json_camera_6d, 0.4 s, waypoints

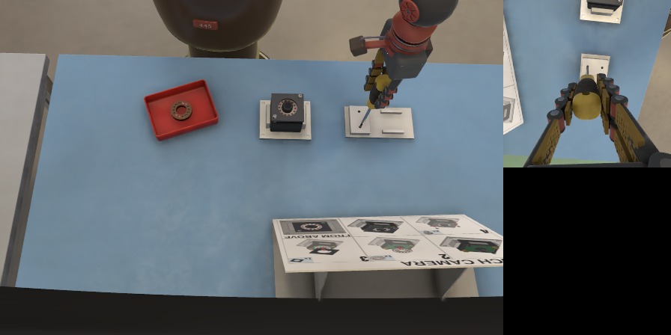R 254 -150 965, -1 35 94, -12 -93 35, 30. Base. Camera 1029, 1 -35 -94
{"arm": {"position": [0.254, -0.150, 0.965], "rotation": [-0.993, 0.105, -0.051, -0.116, -0.930, 0.348], "gripper": 0.030}, "base": [0.000, 0.000, 0.000]}

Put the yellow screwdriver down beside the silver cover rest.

{"arm": {"position": [0.253, -0.148, 0.973], "rotation": [-0.993, 0.104, -0.052, -0.115, -0.931, 0.347], "gripper": 0.000}, "base": [0.001, 0.000, 0.000]}
